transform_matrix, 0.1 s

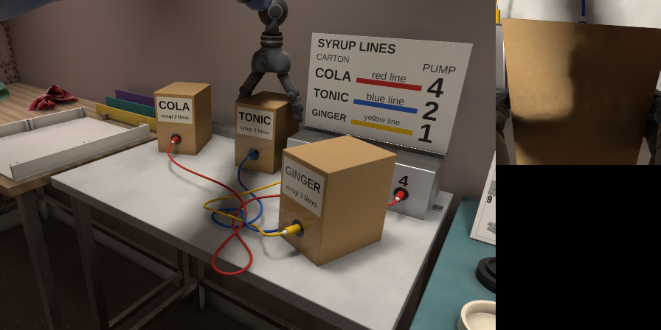R 947 209 1006, 0 0 -100, -46 89 0, 152, tips 0 -90 176, 15 89 178, -15 89 178. Base. Camera 312 -643 1295, 51 76 -40, 84 -55 2
matrix: -0.888 -0.461 0.000 0.947 -0.461 0.888 -0.002 0.209 0.001 -0.001 -1.000 1.006; gripper: 0.152; thumb: 0.000 -0.090 0.176; index: 0.015 0.089 0.178; middle: -0.015 0.089 0.178
base: 0.000 0.000 0.000

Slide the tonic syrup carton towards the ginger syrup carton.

matrix: -0.888 -0.461 0.000 0.947 -0.461 0.888 -0.003 0.210 0.001 -0.002 -1.000 1.006; thumb: 0.000 -0.091 0.176; index: 0.015 0.088 0.178
